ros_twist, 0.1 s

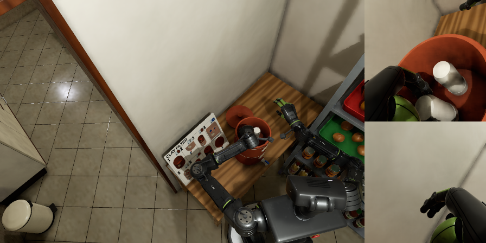R 621 -194 317, 81 13 -58, 57 8 82, 55, tips 15 12 125, 24 82 126, 6 82 125, -10 40 66, -21 39 60. L 487 27 290, 0 0 -100, -96 27 0, 39, tips 15 -17 124, 25 -70 126, 6 -71 125, -10 -43 56, -22 -42 51. Base. Camera -49 362 1645, 48 1 -88, -21 -97 -13

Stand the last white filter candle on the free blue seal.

right_twist: {linear: {x: 0.000, y: 0.000, z: 0.000}, angular: {x: 0.00, y: 0.00, z: 0.00}}
right_gripper: {position: 0.055}
right_thumb: {thumb_x: 0.000, thumb_y: 0.000, thumb_z: 0.000}
right_index: {index_x: 0.000, index_y: 0.000, index_z: 0.000}
right_middle: {middle_x: 0.000, middle_y: 0.000, middle_z: 0.000}
right_ring: {ring_x: 0.000, ring_y: 0.000, ring_z: 0.000}
right_little: {little_x: 0.000, little_y: 0.000, little_z: 0.000}
left_twist: {linear: {x: 0.000, y: -0.002, z: -0.028}, angular: {x: 0.00, y: 0.00, z: 0.00}}
left_gripper: {position: 0.025}
left_thumb: {thumb_x: 0.000, thumb_y: 0.000, thumb_z: 0.000}
left_index: {index_x: 0.000, index_y: 0.000, index_z: 0.000}
left_middle: {middle_x: 0.000, middle_y: 0.000, middle_z: 0.000}
left_ring: {ring_x: 0.000, ring_y: 0.000, ring_z: 0.000}
left_little: {little_x: 0.000, little_y: 0.000, little_z: 0.000}
cmd_vel: {linear: {x: 0.000, y: 0.000}, angular: {z: 0.00}}
